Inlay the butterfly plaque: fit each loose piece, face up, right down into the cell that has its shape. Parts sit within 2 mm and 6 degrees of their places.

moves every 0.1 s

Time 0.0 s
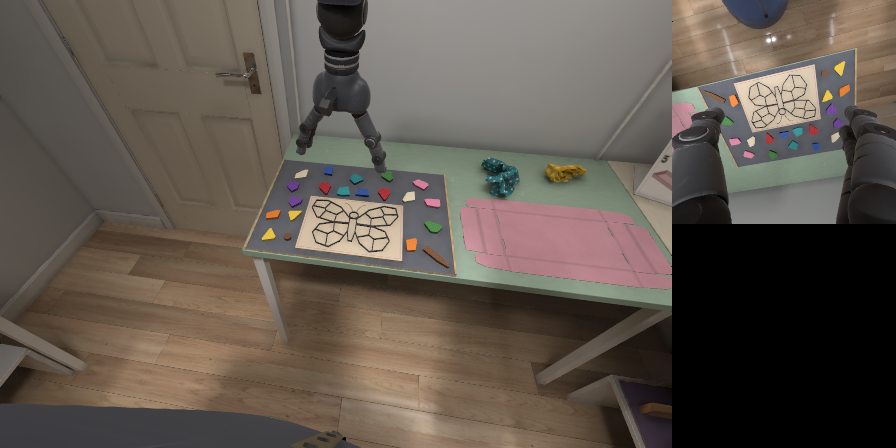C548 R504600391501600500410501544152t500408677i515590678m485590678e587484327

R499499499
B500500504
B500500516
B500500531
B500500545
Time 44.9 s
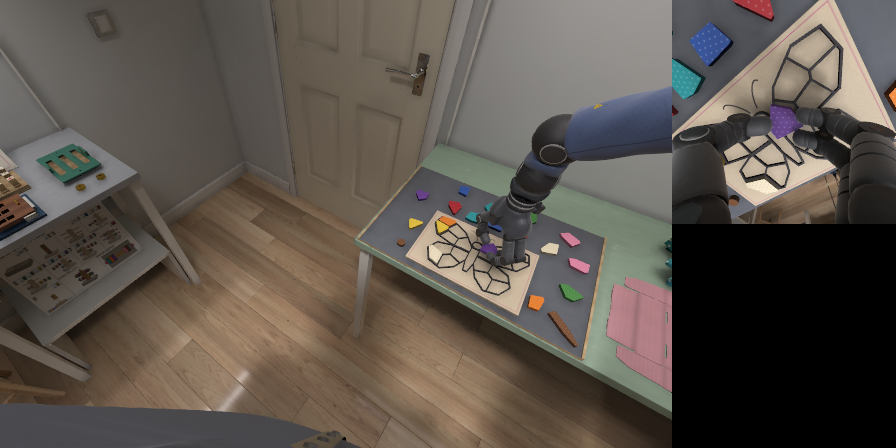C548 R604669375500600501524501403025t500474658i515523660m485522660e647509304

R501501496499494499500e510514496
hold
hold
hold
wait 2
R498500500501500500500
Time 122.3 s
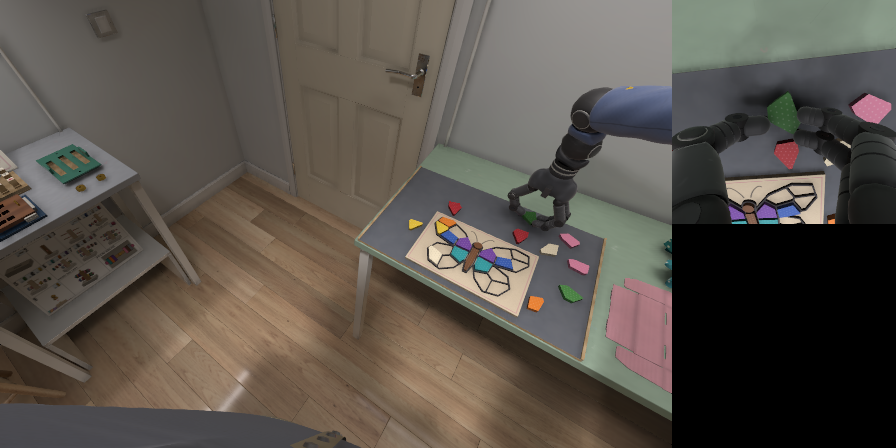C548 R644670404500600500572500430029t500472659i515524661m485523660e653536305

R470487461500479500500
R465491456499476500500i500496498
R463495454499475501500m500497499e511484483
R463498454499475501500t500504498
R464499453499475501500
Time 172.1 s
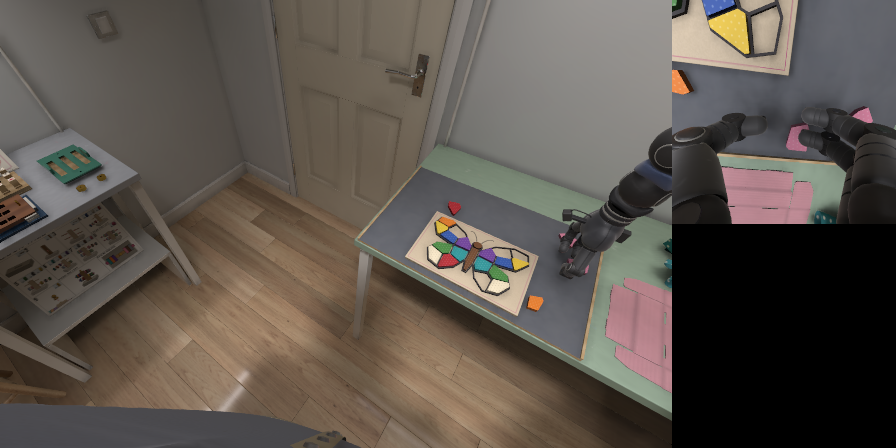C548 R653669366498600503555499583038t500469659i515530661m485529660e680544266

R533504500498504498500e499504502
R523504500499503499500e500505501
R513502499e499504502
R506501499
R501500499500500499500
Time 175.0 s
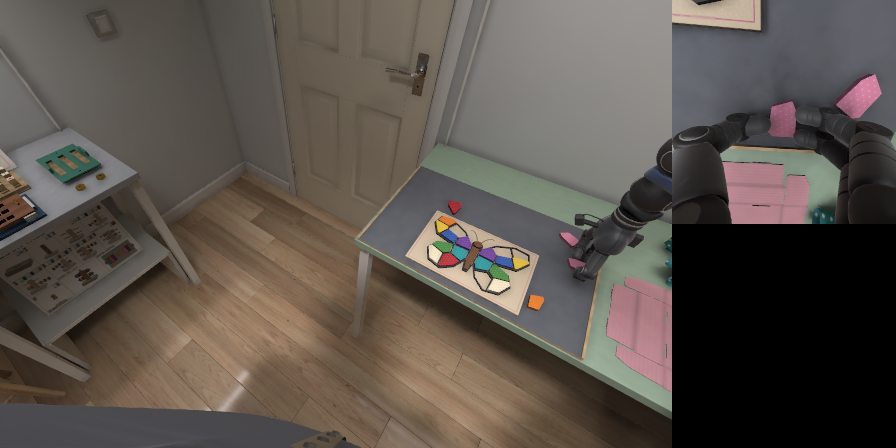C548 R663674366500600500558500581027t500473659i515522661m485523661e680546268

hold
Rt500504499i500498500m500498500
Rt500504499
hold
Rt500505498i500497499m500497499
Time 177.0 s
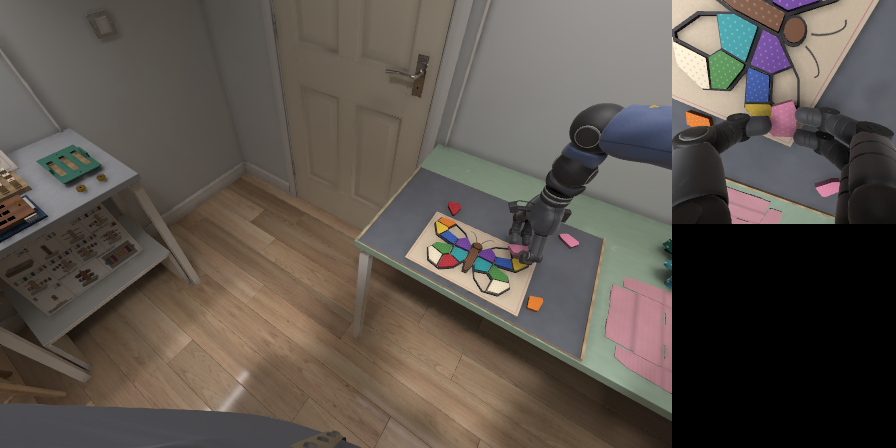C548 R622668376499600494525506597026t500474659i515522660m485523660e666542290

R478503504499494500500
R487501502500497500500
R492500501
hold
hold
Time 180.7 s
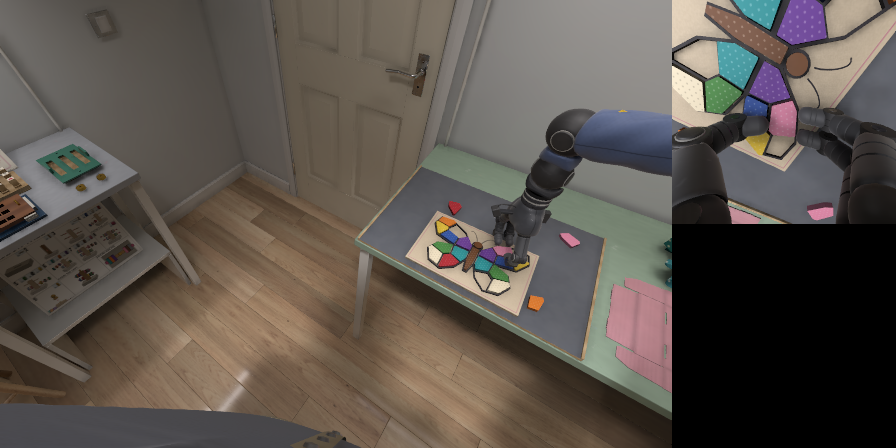C548 R616672377499600493519507598034t500470658i515526660m485527660e663544295

R499496500
R499493498t500499500
R500489493t500501500i500501500
R501487486501501500500e507486489
R504491474502503500500e512480481
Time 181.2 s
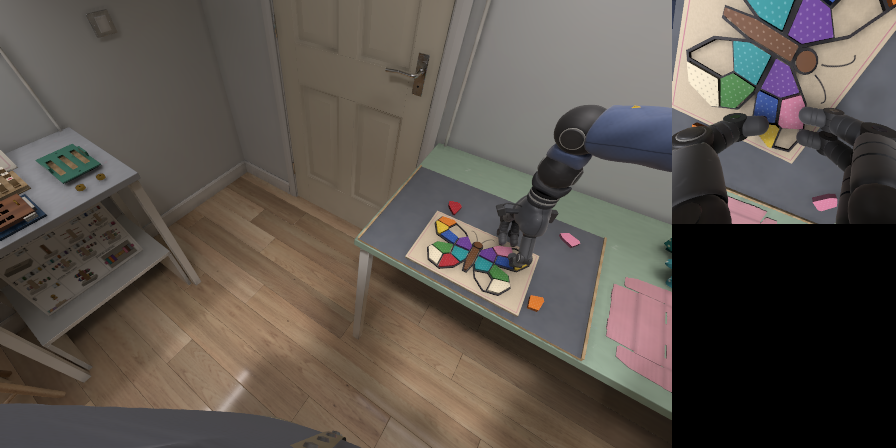C548 R617667373499600494520506598034t500471659i515527660m485527660e665540292

R507495462502504499500t500501500e520488470
R509499452502504500500e526499460
R510501448502505500500e528504454
R509502451502505500500e524505457
R507503458502504500500e520513461
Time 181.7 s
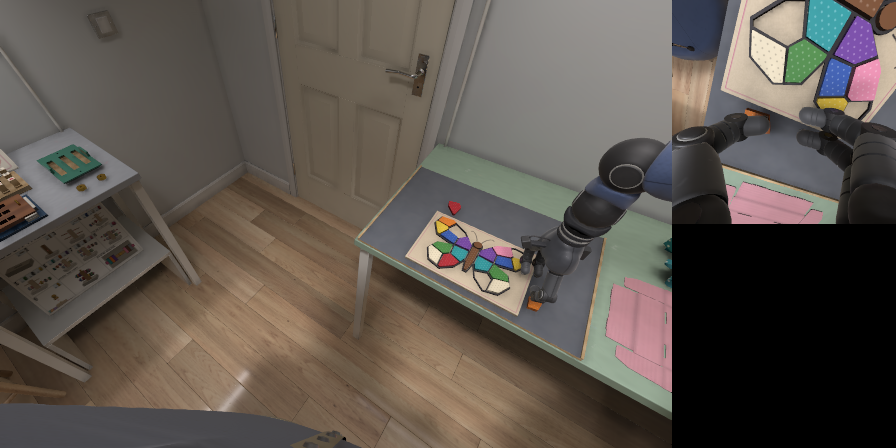C548 R622668348500600499529501596033t500471659i515527660m485527660e678538271

R505505469501503500500e515515470
R503506477501502500500
R502503487
R500502492
hold
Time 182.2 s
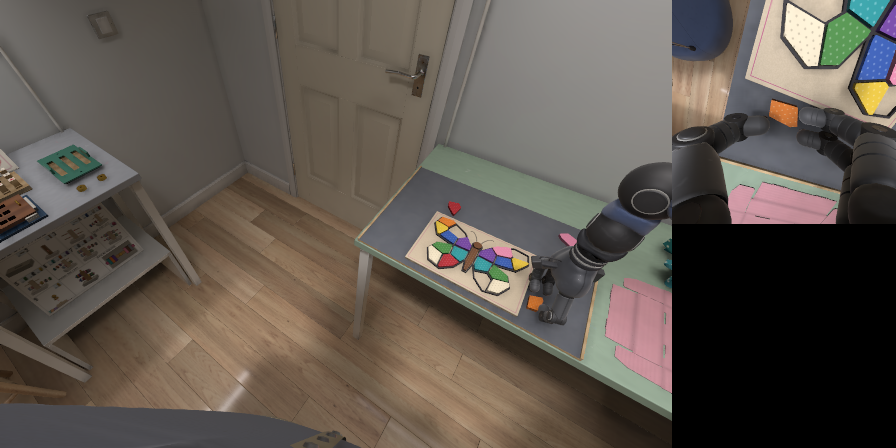C548 R623671339500600501531499595033t500471659i515527660m485527660e683542260

hold
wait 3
R499500499t500495500i500505500m500505500
R500502498500500499500
R500503498
R499504499
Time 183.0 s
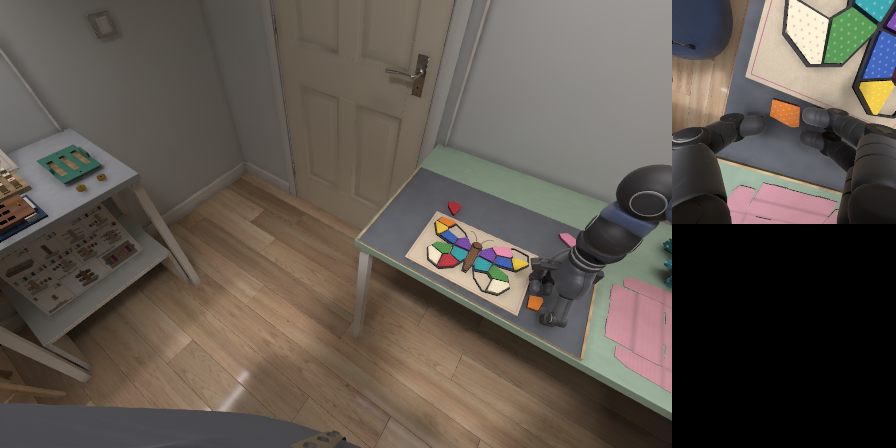C548 R624673339500600501531499595042t500467659i515531661m485531660e683543260

R498504499
R498503499
R498502500
R498501500
R498500500
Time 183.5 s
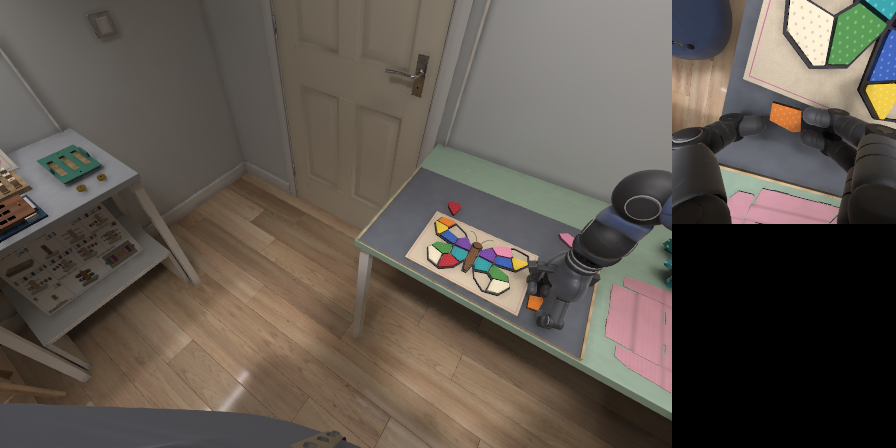C548 R623675339500600501531499595043t500466658i515532661m485532660e683544261

hold
R499499500
hold
Ri500501500
Rt500502500i500495500m500495500
Rt500504500
Rt500506500i500495500m500495500
Ri500495500m500495500
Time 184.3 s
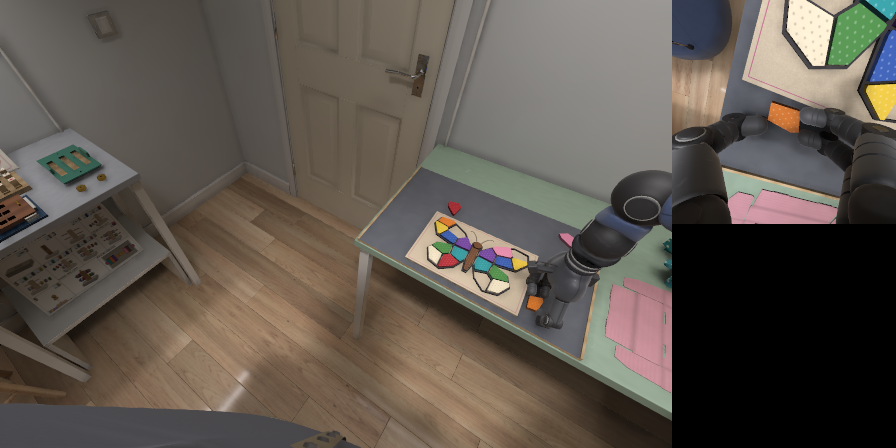C548 R623675339500600501531499595034t500470658i515527660m485527660e683545261

Rt500503500i500495500m500495500
Rt500499499i500499499m500499499
Rt500501498i500499498m500498498
Rt500503498i500499499
hold
Rt500504499i500497500m500497500
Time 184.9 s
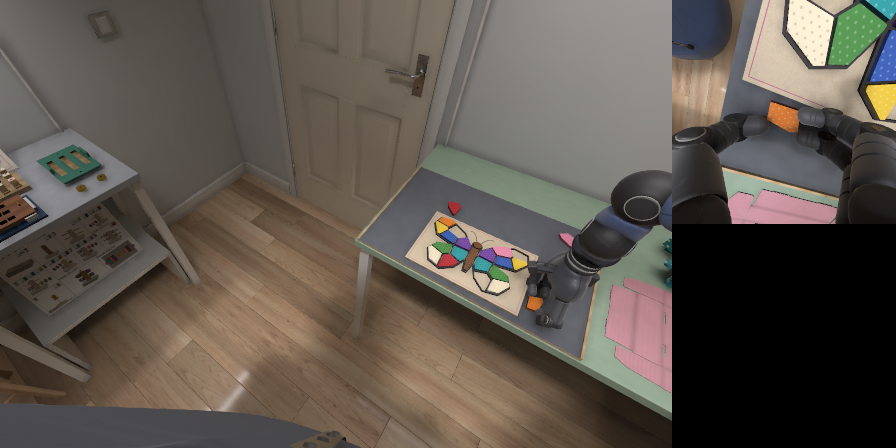C548 R623675339500600501531499595032t500471658i515525660m485525660e683545261

hold
Rt500504499
hold
R499498499
R499495499
R499491502500497500500
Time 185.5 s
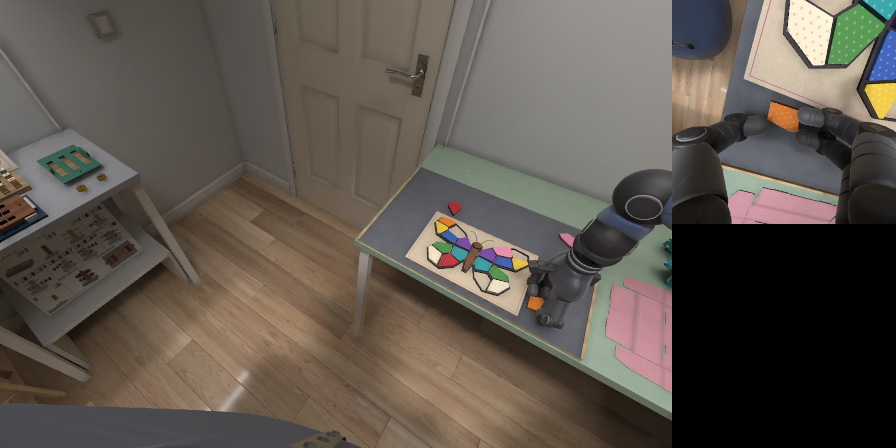C548 R623674339500600501530499595031t500471659i515525660m485525661e683544261

R499487506500493500500
R499486512500485500500
R500485518501476500500e495489509
R501487524502468500500e494488511
R502490529502463500500e493491514
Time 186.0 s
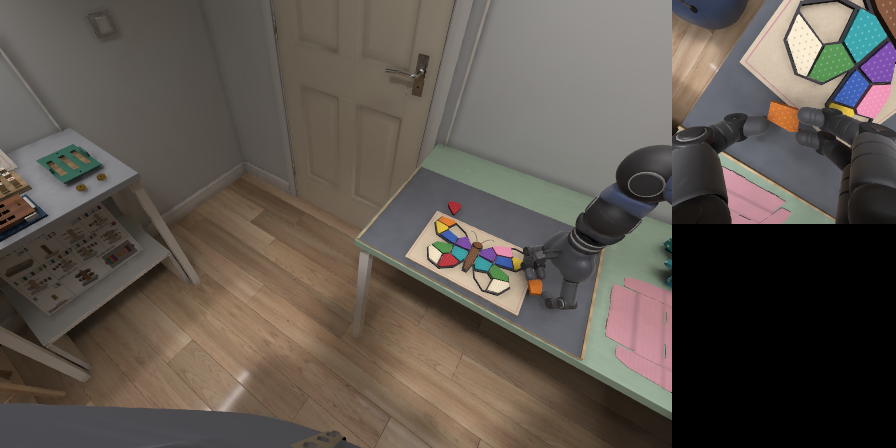C548 R624667348499600502488497599031t500471659i515525660m485525661e681538264

R502494531502460500500e492493516
R502497532502459501500e490495519
R502498533502458501500e489495521
R502499533502458501500e488495522
R501500530502461501500e488496521
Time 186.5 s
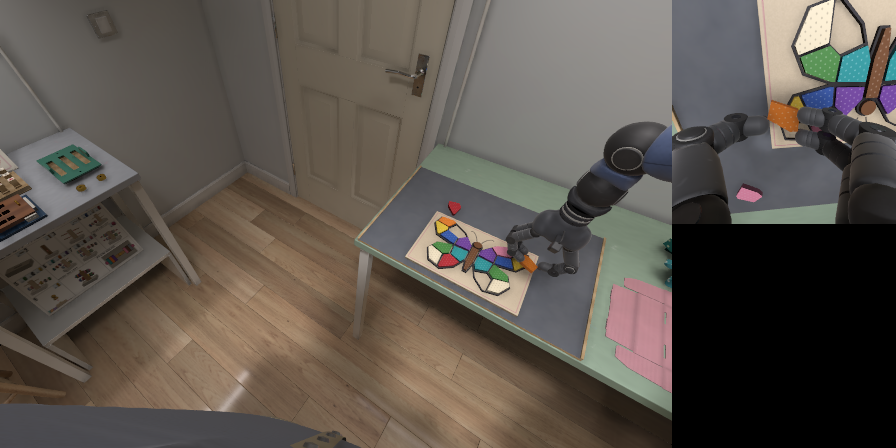C548 R626667366494600502422494562031t500471659i515525660m485525661e675534275

R501501527502465501500e488497520
R501502522501472501500e489497518
R500503516501480501500
R499502510501487500500
R500500505500492500500
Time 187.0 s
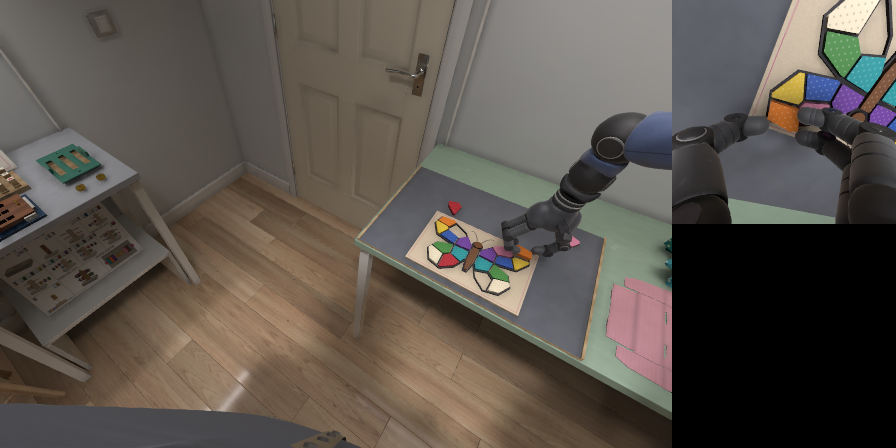C548 R627669375491600500404491525031t500471659i515525660m485525661e669532284

hold
R499499500
R499499499501500500500
hold
hold
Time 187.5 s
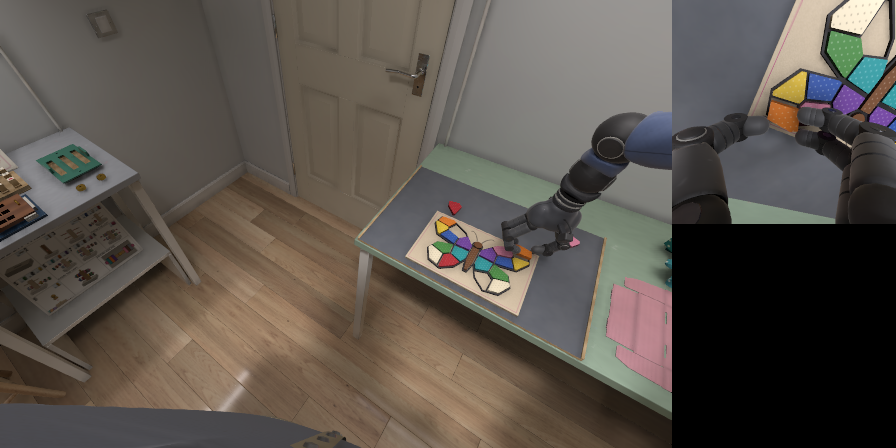C548 R627669376491600501403491523031t500471659i515525660m485525661e669532285

R498499500
hold
hold
hold
R500496499
R500494499
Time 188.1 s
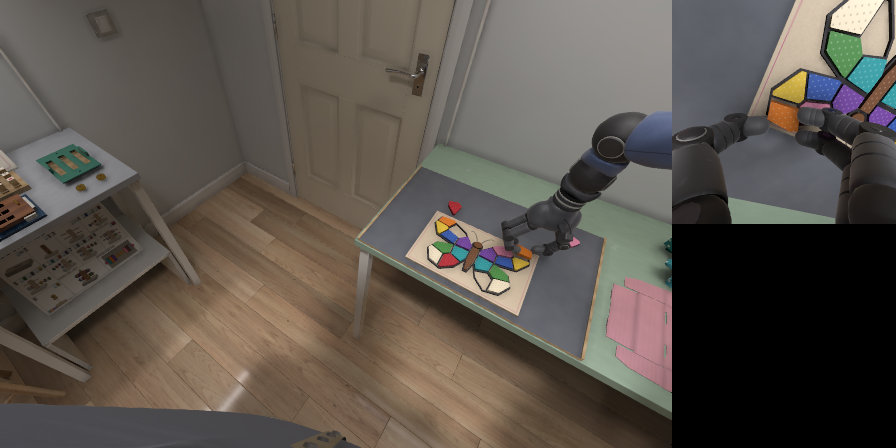C548 R627668376491600501403491523031t500471659i515525660m485525661e669532285

R500496499
R500500499
R500502499
hold
R499499499
hold
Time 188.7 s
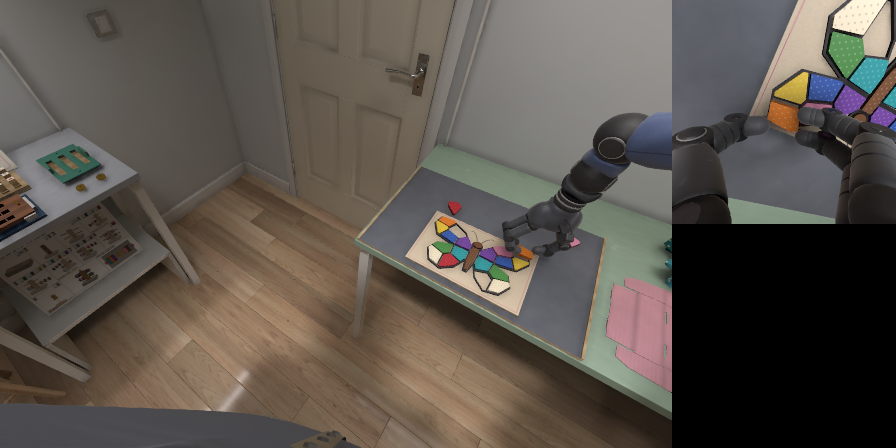C548 R627669375491600501403491523031t500471659i515525660m485525661e669532284

hold
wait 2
R498500500500500499500
R497502500500499499500
R496503500500499499500
R497503500
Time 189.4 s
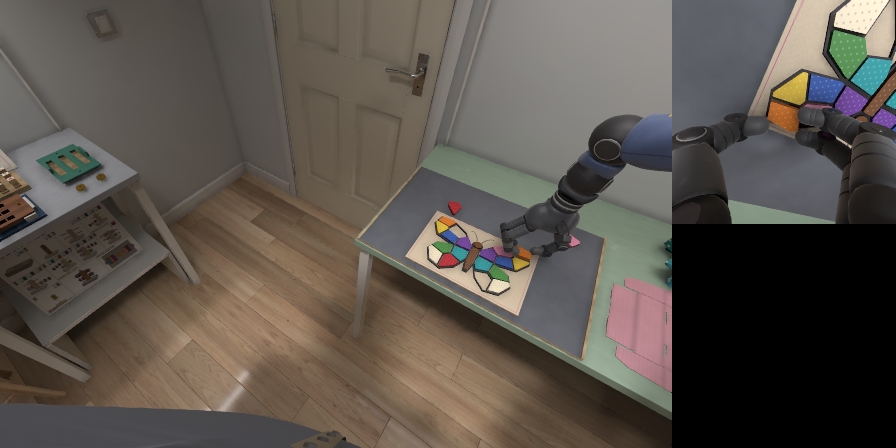C548 R627670376492600501403492522031t500471659i515525660m485525661e669533285

R498502500
R499501499
R499501499
R499501499
R499500500
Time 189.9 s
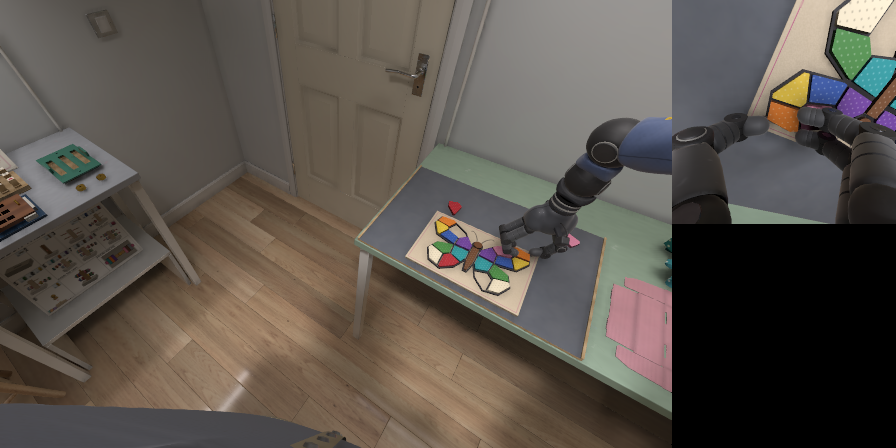C548 R627671376492600501403492522031t500471659i515525660m485525661e669534286

R499500500
R499500499
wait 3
Rt500502499i500499499m500498499
Rt500499500i500499500m500499500
Rt500498500i500502500m500502500
Rt500497500i500503500m500503500
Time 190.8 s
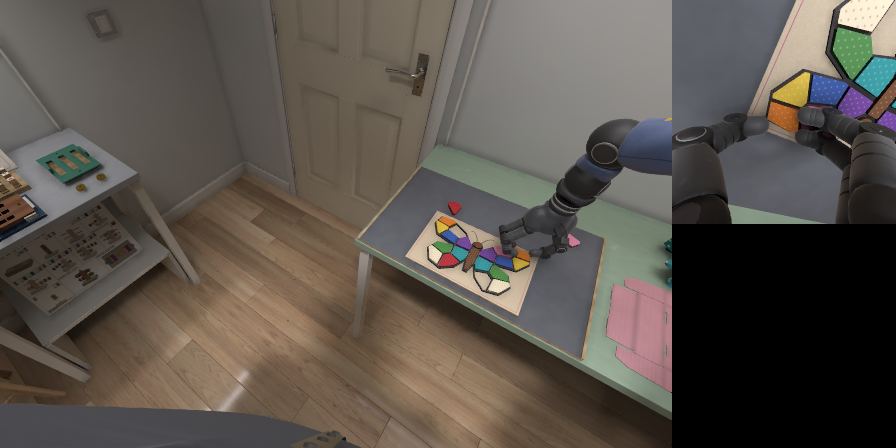C548 R627672376492600501403492522032t500470659i515525660m485525660e669534286

Rt500496500i500505500m500505500
Rt500498500
hold
Ri500503501m500503501
R498499500
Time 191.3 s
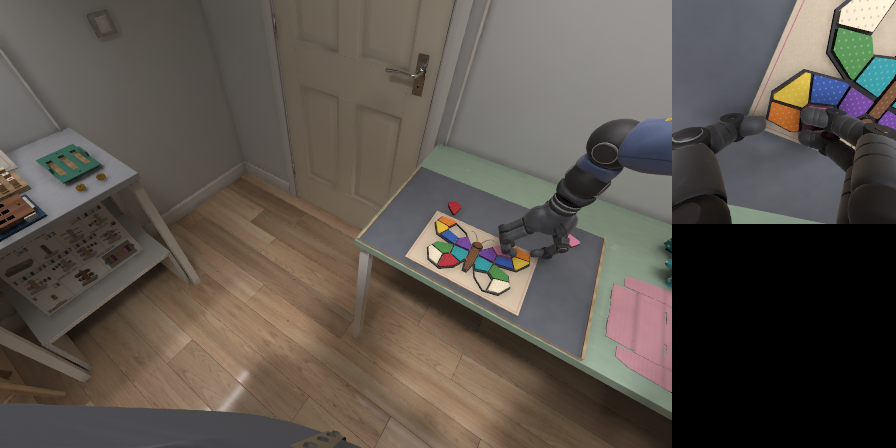C548 R627672375492600501403492522039t500467659i515529660m485529660e669534286

R498499500
hold
Rm500502501
hold
Rm500503501
R499497500
R499494500
R505489502500498499500i500501500
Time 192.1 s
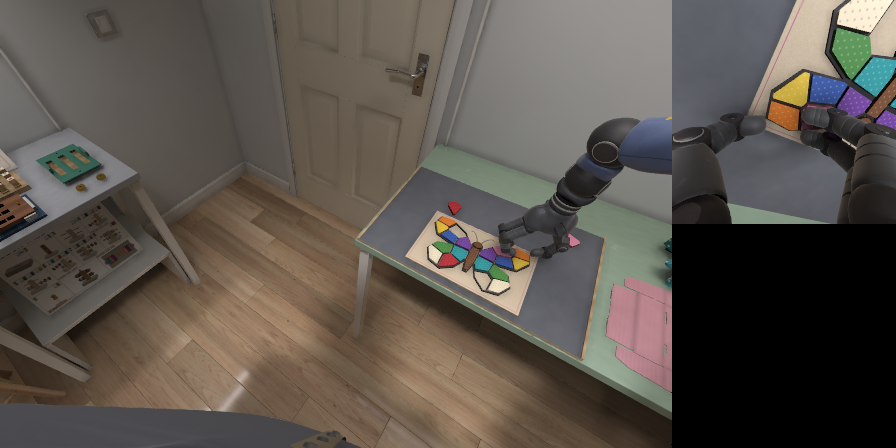C548 R627671376492600501403492522041t500467659i515530661m485532661e669534285

R513487504500496499500m500499500
R525490509500492498500t500501500i500500499m500498499e496492504
R537494513500488497500e494492507
R548496519500485497500e496504507
R554499520500483496500e497514508
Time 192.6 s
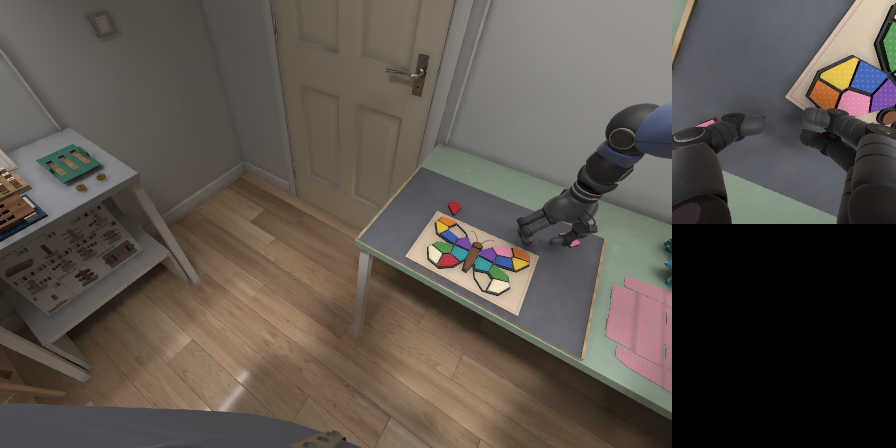C548 R644667382495600500400495504040t500468659i515530660m485531660e668531287

R551502518501484496500e495511510
R544503515501486496500e496515509
R534504511501489497500e496517509
R524504508501492497500e496513508
R513502506501495498500e496508507
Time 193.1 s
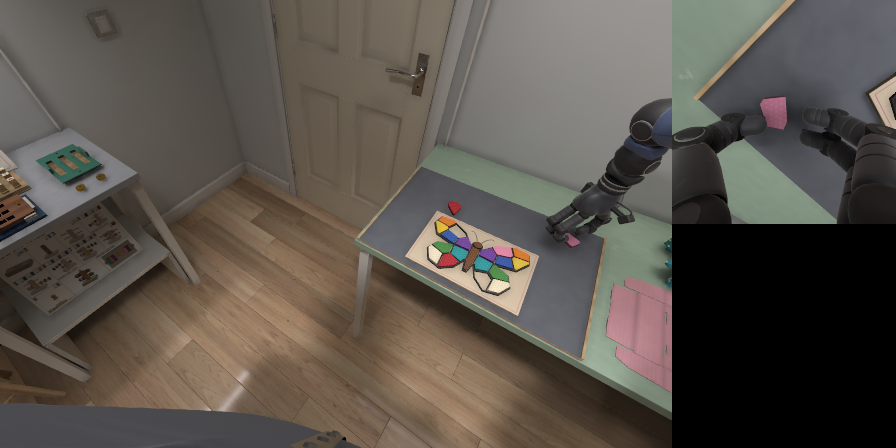C548 R666670389499600499402499480040t500468659i515530660m485531660e666537290

R505501502e497505505
R502500500501499499500
hold
R499498499500500499500
hold
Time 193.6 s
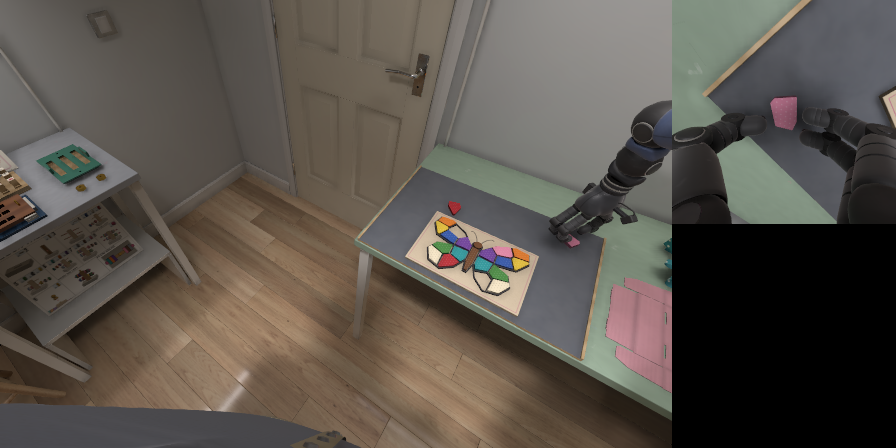C548 R668671390500600500403500478040t500468659i515530660m485531660e665537291

hold
hold
R498500500t500501500m500499500
R498502499t500503499i500498499m500498499
R499503499t500501500i500499500m500499500
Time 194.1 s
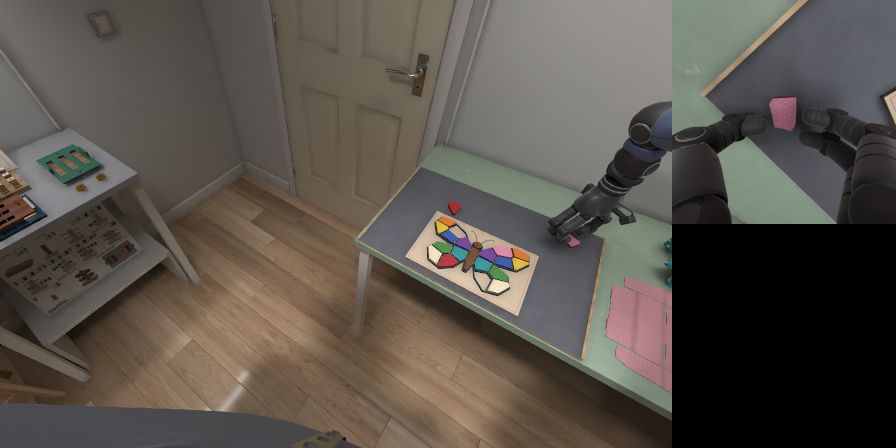C548 R668672390500600500403500478037t500470658i515530659m485529660e665537291

R499504499t500502499i500498500m500498499
R499504500t500500501i500499501m500499501
R499503500t500501500m500499500
R499502499
R499501499
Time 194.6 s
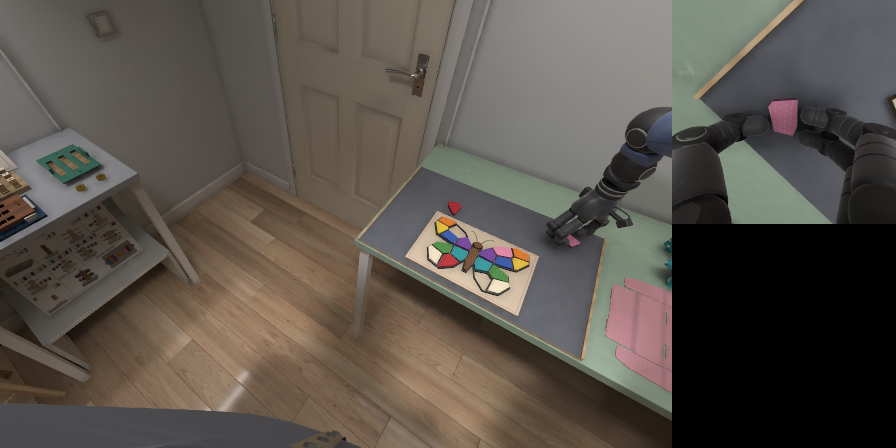C548 R668674390500600500403500478035t500471658i515529660m485528660e665539292

R499500499
hold
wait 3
Rt500504500i500495500m500495500
hold
Ri500495500m500495500
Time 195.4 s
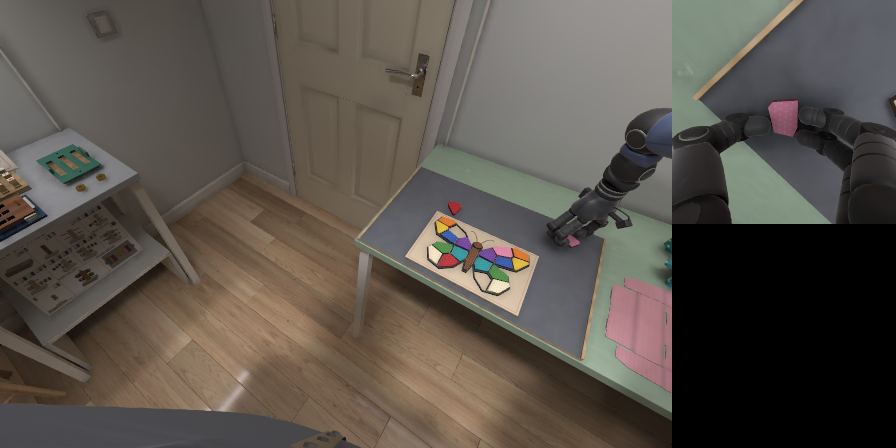C548 R668675390500600500403500478029t500473658i515525660m485525660e665539292

Rt500503500i500495500m500495500
Ri500495500m500495500
Rt500499500i500499500m500500499
Rt500501499i500499499m500499499
R499499500t500502498i500498498m500499499
hold
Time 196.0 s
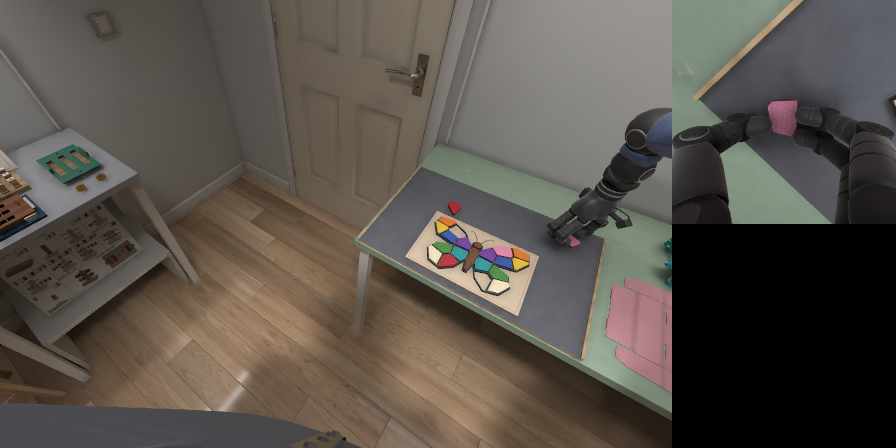C548 R668675390500600500403500478025t500474659i515522660m485522660e665539292

Rt500504498i500497499m500497499
hold
hold
R498495499
R498492499
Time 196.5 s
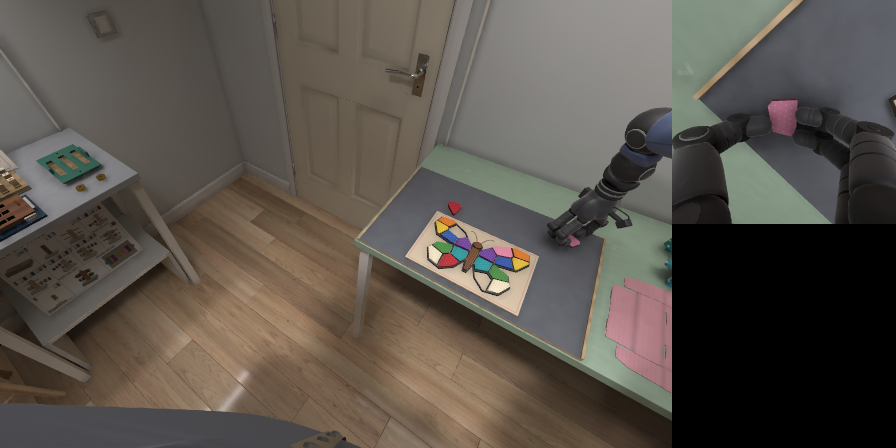C548 R668674390500600500403500478025t500474658i515522660m485522660e665539291

R495489500500495500500m500497499
R490487500500489500500
R482485500500480499500e497495503
R475485500500472499500e498497502
R469488501500465499500e495493505
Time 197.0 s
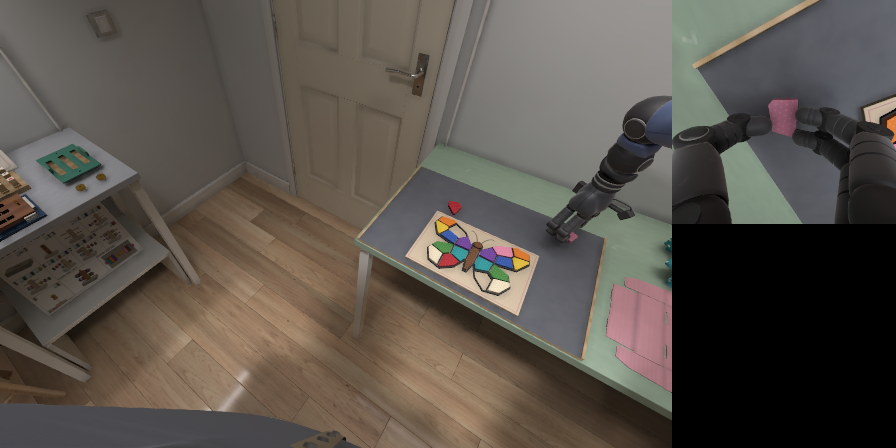C548 R661668390501600501413501451025t500474658i515522660m485521659e665535291

R466492502501460499500e491488510
R464497501501458500500e495497506
R464498501500458500500e496501505
R465499501501458500500
R464498502501458500500
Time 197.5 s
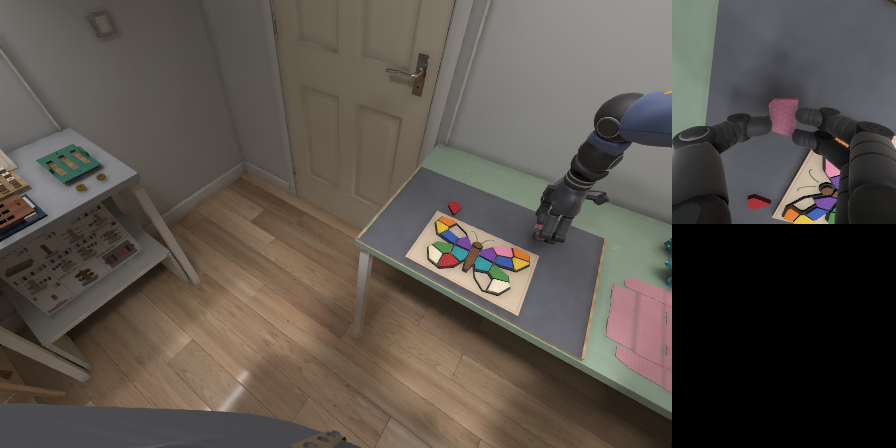C548 R643667392500600503474503404025t500474658i515522660m485521659e662530294

R464498501501458500500e495503507
R464498501501458500500e495504507
R465499500501458501500
R464498501501458501500
R465498501501459501500e491503511
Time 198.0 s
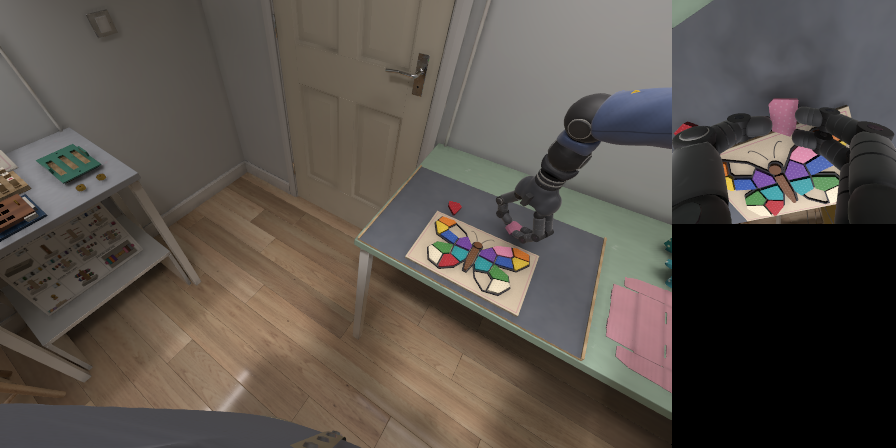C548 R624666393497600504551505414025t500474658i515522660m485521659e657527299

R464498501501458501500e490506513
R465499501501458501500e486498515
R464499502501458501500e482495518
R464499502500458501500e485503516
R465499501500459501500e483503517
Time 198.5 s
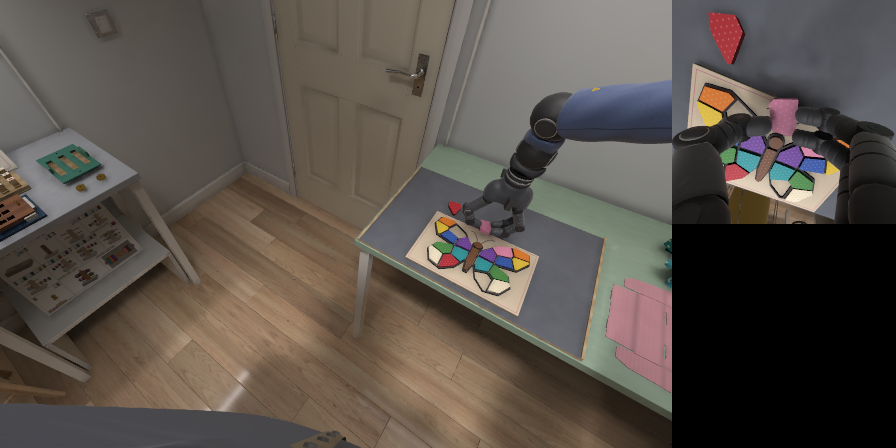C548 R605667394493600501597507477025t500474658i515522660m485521659e650526307

R469501501500463501500e480498518
R472502501500467501500
R479502501500475501500
R485502500500483501500
R490502500500490501500
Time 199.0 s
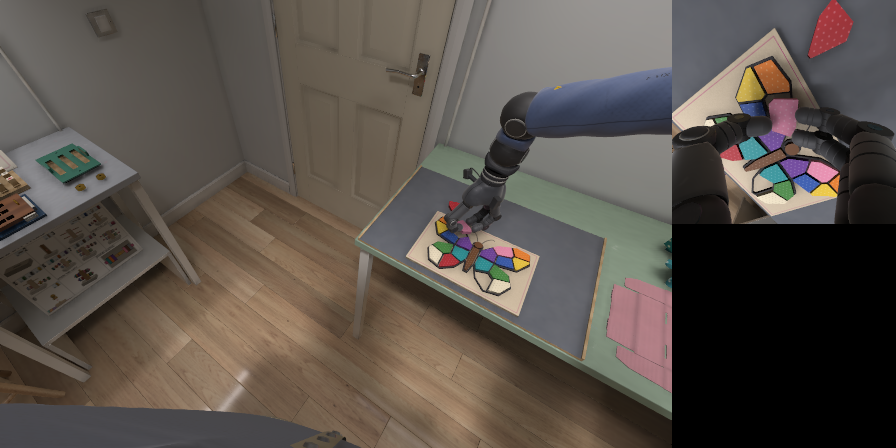C548 R592668394492600496594509532025t500474658i515522660m485521659e641523314

R495501500500495500500
hold
hold
R498499499500500500500
hold
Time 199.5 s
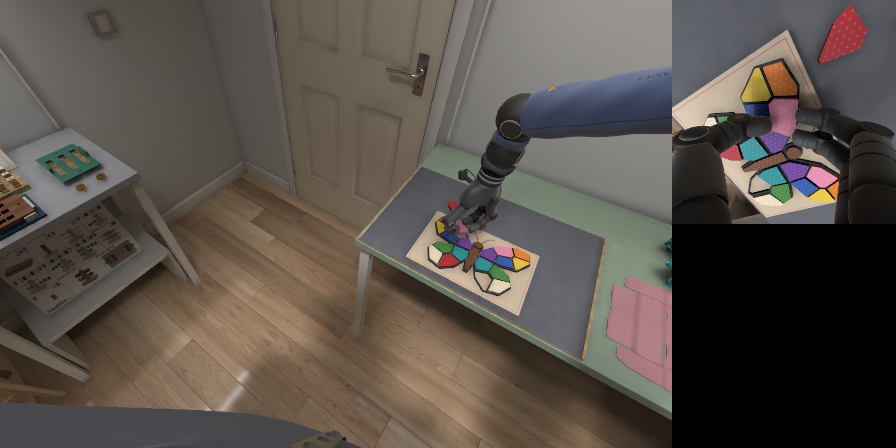C548 R591669394492600496593509536025t500474658i515522660m485521659e640523315

hold
hold
R499499499502498500500
R499502498506495501500
R500503497507494502500
R500502498
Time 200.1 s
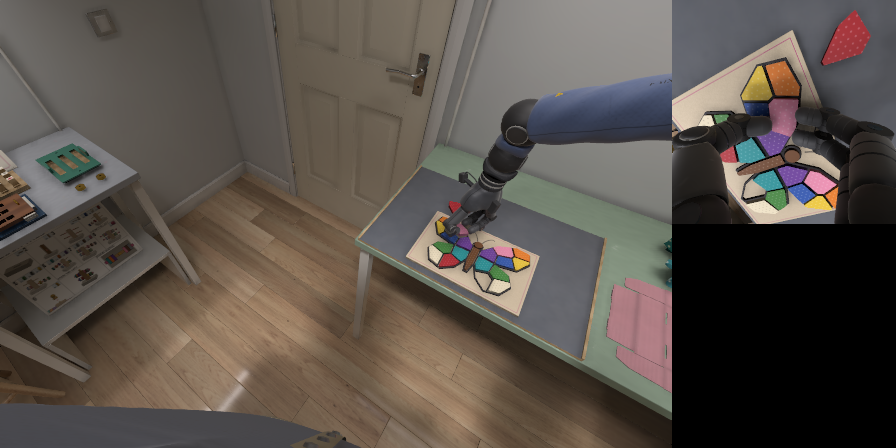C548 R591670394491600502590508542024t500475658i515522660m485521659e644523312

R499502499
R498502500
hold
R499500500
R500500499
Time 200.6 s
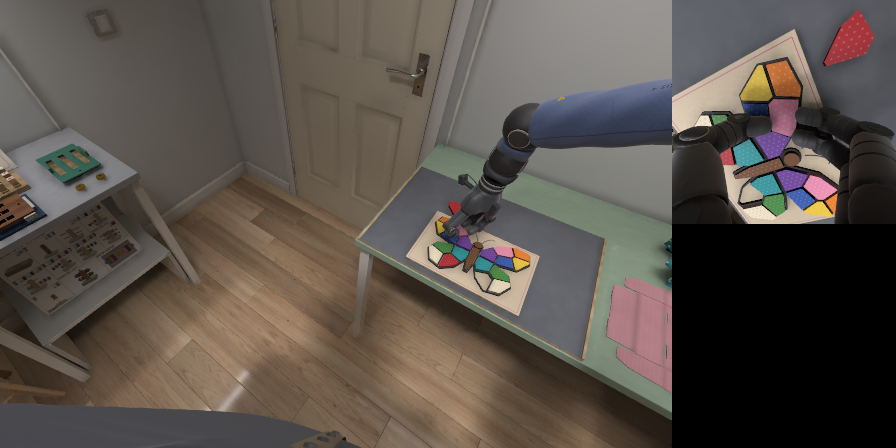C548 R591671394490599502590508543024t500475658i515522660m485521659e644524312

R500501499
hold
hold
hold
hold
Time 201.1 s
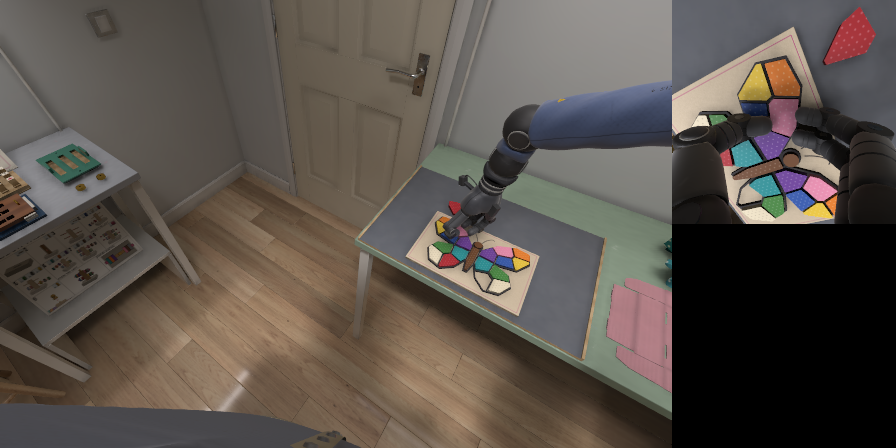C548 R591672394490599502590508543024t500475658i515522660m485521659e644525312

R499499500t500502499i500498499
Rt500501500i500499500m500499500
Rt500499500i500501500m500501500
Rt500497500i500503500m500503500
Rt500496500i500504500m500504500
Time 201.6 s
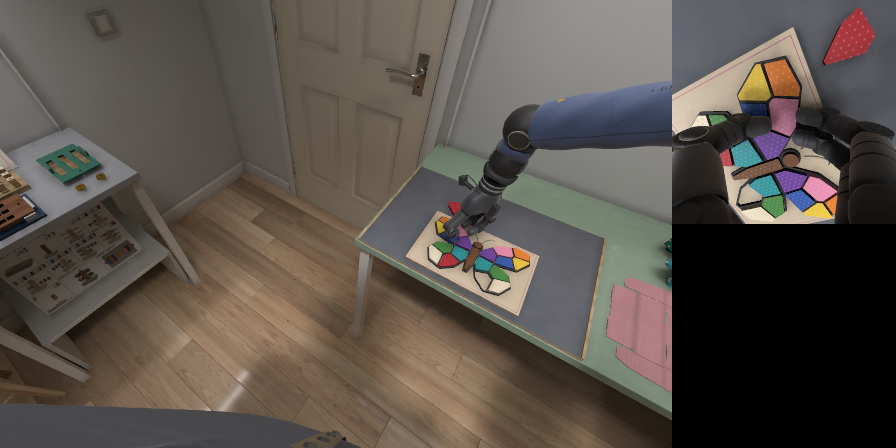C548 R591672394490599502590508543026t500474658i515523660m485522660e644525312

Rt500497500
hold
hold
Rt500499501
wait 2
R499496499t500499500
R499493501500501500500
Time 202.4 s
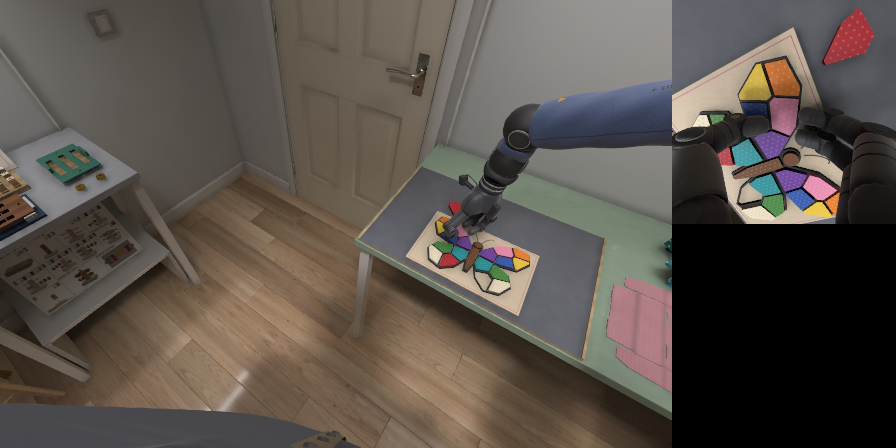C548 R591671394490599502590508543033t500470658i515526660m485525660e644524312

R499489507500505499500t500501500m500501500
R500488515500511498500
R502491528499521498500m500501500
R504497539498530497500
R504501545497533496500m500501500
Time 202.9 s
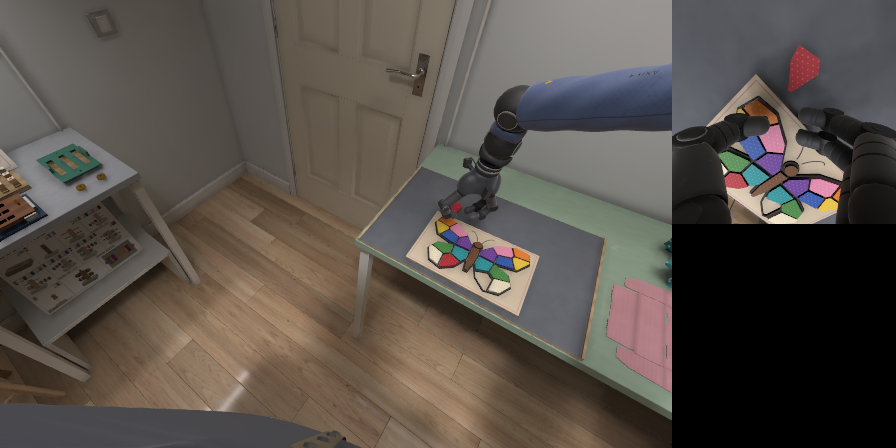C548 R593668409495600503600505507032t500472658i515526660m485526660e639527317

R504504544497532496500
R503504535498526496500
R502504524499519497500
R500502514500511498500
R500502507500505499500
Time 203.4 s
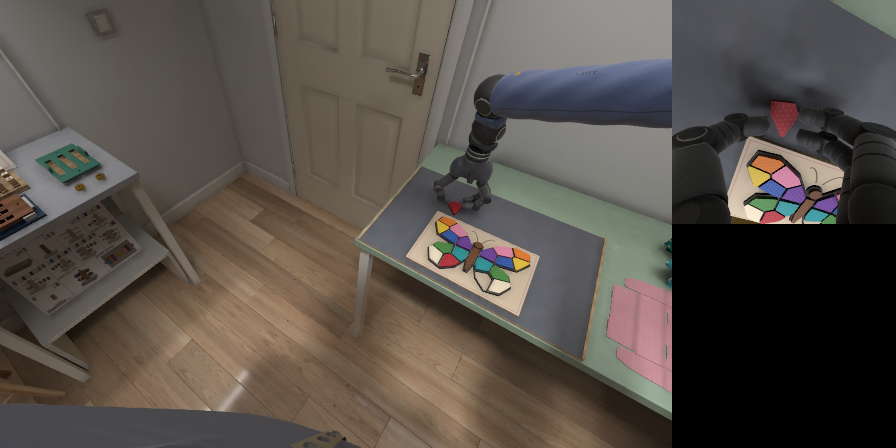C548 R595670423499600500595500470032t500472658i515526660m485526660e626536328

R499500503500502499500
hold
hold
hold
hold
R499500500t500498500i500503499m500503500
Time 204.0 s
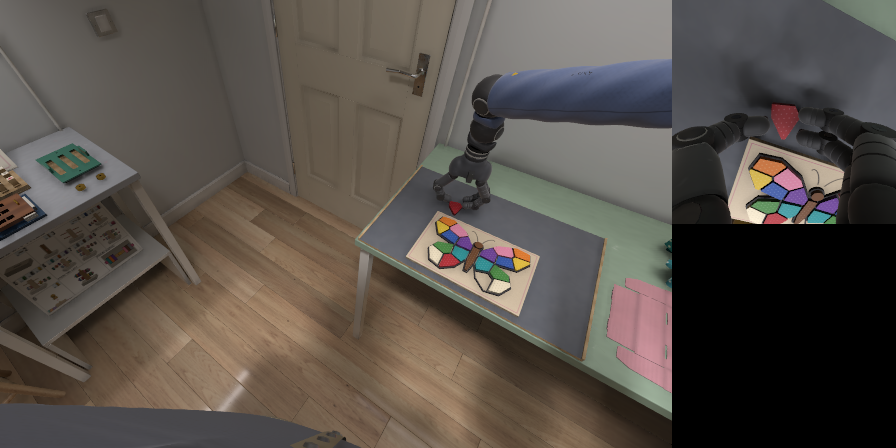C548 R595671423500600500595500469032t500471658i515526660m485527660e624537329

R499502500i500503499
R499504500i500503500
R499504499
R499504499
R499504499
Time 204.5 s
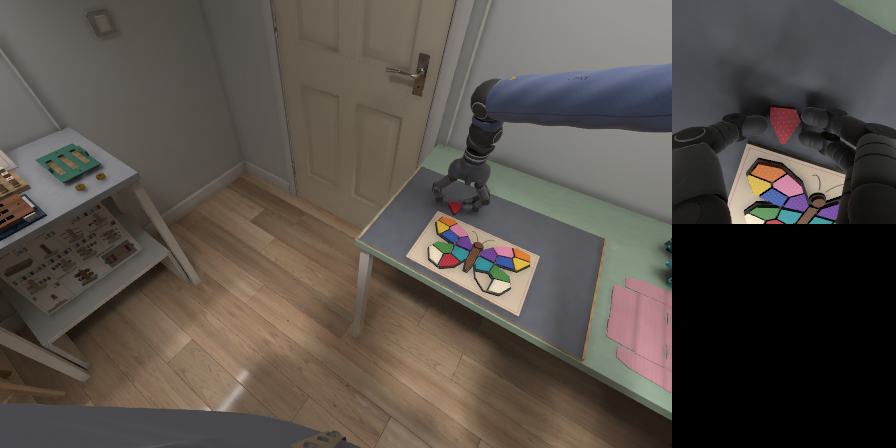C548 R595673424500600500595500469037t500470658i515529660m485529660e624538329

R498503499
R498502500
R499500500
hold
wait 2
Rt500506500i500495500m500495500
